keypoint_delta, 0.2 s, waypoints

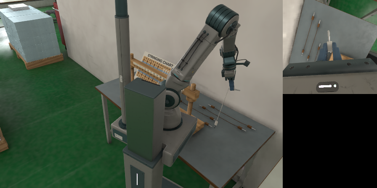R 525 625 1014, 28 95 -13, -42 0 -91, 13. Base. Camera 977, 0 55 83, 100 0 0

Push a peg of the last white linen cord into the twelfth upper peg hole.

R489506474494501494507501516 B500500500
